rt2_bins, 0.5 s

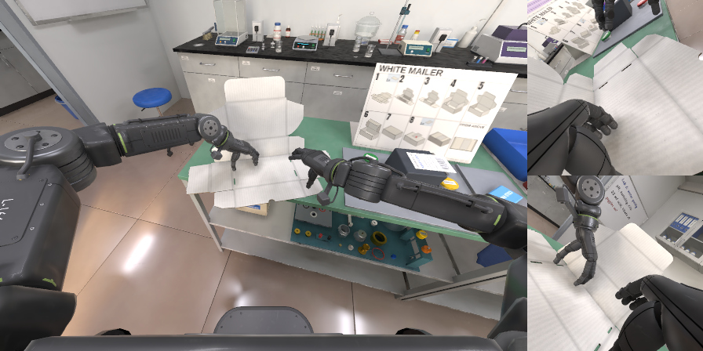R 491 -110 885, 39 22 -90, 77 46 44, 81, tips 13 -11 103, 18 89 104, 4 90 105, -11 90 102, -24 88 86. L 580 66 822, 0 0 -100, -37 93 0, 66, tips 13 0 105, 18 -78 105, 4 -79 105, -10 -80 102, -23 -77 91. Base. Head 0 48. Camera 133 0 1269, 67 0 -75, 0 -100 0

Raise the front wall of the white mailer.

0 108 189 116 147 98 115 0 128 128 128 128 128 128 128 128 128 128 128 128 128 128 128 128 128 128 128 128 128 46 128 128 128 128 128 128 128 128 128 128 128 128 128 128 128 128 128 128 128 128
